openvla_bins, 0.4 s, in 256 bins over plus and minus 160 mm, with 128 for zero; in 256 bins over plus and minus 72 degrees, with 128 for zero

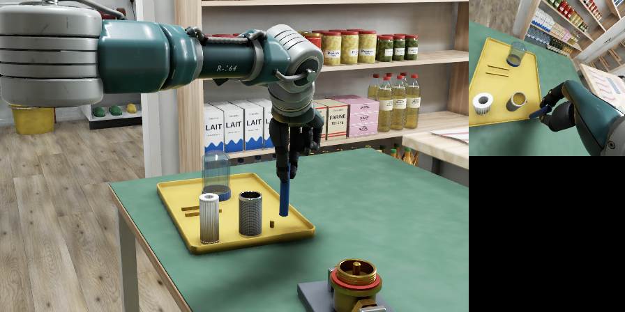R 82 25 898, 0 96 29, 24 -28 93, 7, tips 15 35 124, 24 57 125, 6 57 125, -10 41 58, -22 41 52. Base. Camera 411, 0 -96 -29

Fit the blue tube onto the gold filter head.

143 127 71 127 156 136 0 128 130 128 128 128 128 128 128 128 127 129 127 128 129 127 128 128 128
